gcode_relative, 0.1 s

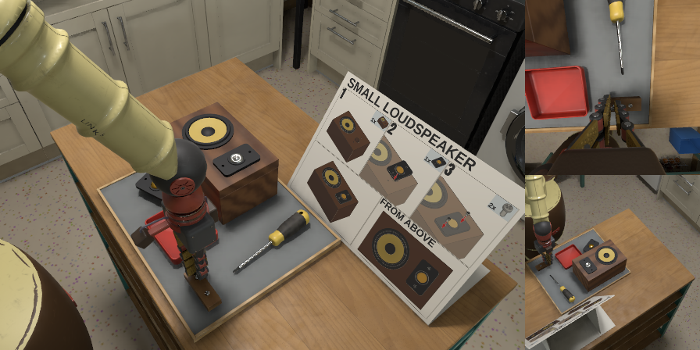R 381 -232 60, 0 0 -100, -24 -97 0, 7. Camera 120 -608 803, 52 43 -74, 64 -77 0

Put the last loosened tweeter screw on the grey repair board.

G91 G1 X-0.1 Y-0.3 Z-0.9 A0.0 B0.0 C0.0 S0.0
